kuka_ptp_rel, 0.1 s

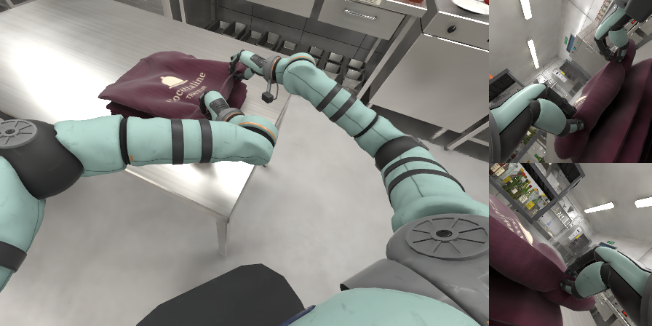R joints 44 57 -22 95 72 -33 9, 664 -250 109, 54 29 -79, 69 38 61, 2, tips 14 35 103, 17 49 105, 4 49 104. L joints 101 4 -85 82 70 -137 161, 543 -131 107, 59 14 -80, -78 -18 -60, 2, tips 14 -28 105, 18 -42 105, 4 -42 105. Torso joints 179. Base. Head -24 46. Camera 173 -35 462, 47 -28 -84, -40 -91 8

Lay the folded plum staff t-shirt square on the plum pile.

R: PTP_REL {A1 -0.91, A2 0.07, A3 0.17, A4 0.15, A5 0.08, A6 1.28, A7 -1.16}
R: GRIP(0.0)
L: PTP_REL {A1 -0.40, A2 -0.79, A3 -0.36, A4 -0.80, A5 -0.40, A6 -0.45, A7 0.62}
L: GRIP(0.0)
